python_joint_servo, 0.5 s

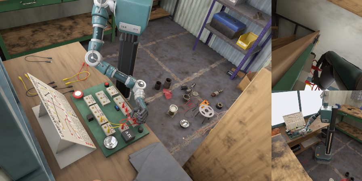R joints 47 -1 -93 74 -36 -66 21, 585 183 846, 88 -39 -26, 42 91 6, 3, tips 18 33 107, 18 57 108, 7 43 74, -10 40 66, -21 39 60. Torso joints 721. Base. Camera 1211 182 1791, -67 -3 -74, -19 97 14
arm.servo_j([0.820, -0.011, -1.622, 1.300, -0.627, -1.148, 0.363])
arm.gripper.move(0.003)
arm.move_thumb(0.018, 0.033, 0.107)
arm.move_index(0.018, 0.057, 0.108)
arm.move_middle(0.007, 0.043, 0.074)
arm.move_ring(-0.010, 0.040, 0.066)
arm.move_little(-0.021, 0.039, 0.060)
torso.move(0.721)
base.move(0.000, 0.000, 0.000)

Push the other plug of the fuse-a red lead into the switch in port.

arm.gripper.move(0.000)
arm.move_thumb(0.019, 0.045, 0.100)
arm.move_index(0.021, 0.046, 0.101)
arm.move_middle(0.007, 0.043, 0.071)
arm.move_ring(-0.010, 0.040, 0.063)
arm.move_little(-0.021, 0.039, 0.057)
